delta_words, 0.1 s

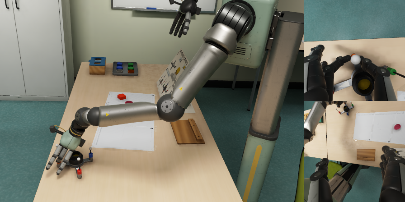R 152 347 1358, -26 90 -35, -18 30 93, 126, tips 0 -75 145, 23 74 147, 0 74 147, -23 74 147. L -337 816 1007, -49 87 1, 4 1 100, 14, tips 0 16 144, 23 -78 145, 0 -16 146, -23 -78 145. Base. Camera 1610, 3 46 89, 100 -6 0

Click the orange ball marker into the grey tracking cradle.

R right 0 L right 12 up 40 near 1 tipaway 0 open 5t500502500i500495497m500499500r500495497 B500500500
